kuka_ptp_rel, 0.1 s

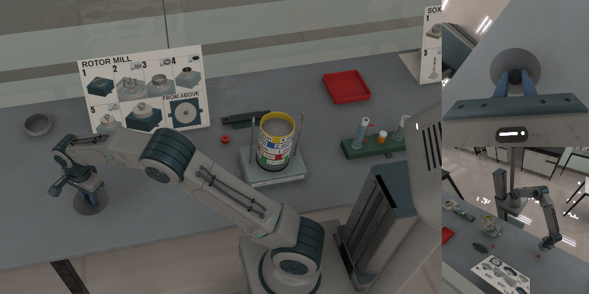R joints 27 47 -11 77 10 56 89, 573 -340 121, 1 0 -100, 77 -63 1, 25. Torso joints 529. Base. Camera 333 424 1238, -12 -61 -78, -98 20 0

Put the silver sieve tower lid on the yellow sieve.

PTP_REL {A1 1.47, A2 -3.34, A3 -0.02, A4 4.00, A5 -0.42, A6 -0.66, A7 -3.30}
GRIP(0.2)
